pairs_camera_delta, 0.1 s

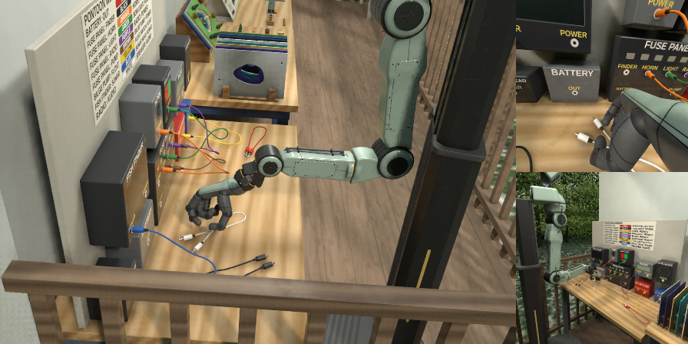R -148 157 1439, -26 96 10, -90 -28 33, 11, tips 22 35 129, 23 78 131, 8 53 90, -14 48 80. Base. Camera 964, 6 -84 -54

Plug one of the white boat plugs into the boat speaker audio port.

position x=-5 y=+13 z=-3 rotation rx=+0.2 ry=+0.1 rz=-0.1 grip=+1 thumb thumb_x=+0 thumb_y=-1 thumb_z=+0 index index_x=+0 index_y=-1 index_z=+0 middle middle_x=+0 middle_y=+0 middle_z=+0 ring ring_x=+0 ring_y=+0 ring_z=+0
